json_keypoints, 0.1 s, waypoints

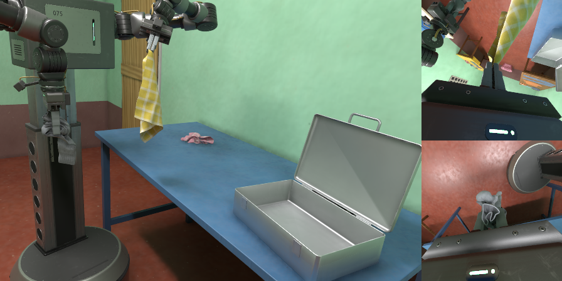R 423 -221 252, 1 1 -100, -96 28 -1, 15. L 475 97 505, 45 -61 -65, 65 73 -24, 2. Base. Camera 1394 -632 541, -62 73 -29, 75 66 8
{"right": {"points": [421.7, -222.1, 372.0, 439.3, -226.0, 252.1, 406.0, -216.2, 251.9]}, "left": {"points": [421.0, 170.3, 583.0, 482.3, 104.7, 502.6, 467.9, 88.6, 507.8]}, "base": [0.0, 0.0, 0.000]}

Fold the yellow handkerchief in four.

{"right": {"points": [422.6, -220.7, 372.5, 438.6, -224.7, 252.6, 408.0, -215.4, 252.5]}, "left": {"points": [419.5, 171.6, 583.4, 482.3, 107.6, 502.7, 466.3, 89.3, 508.6]}, "base": [0.0, 0.0, -0.153]}
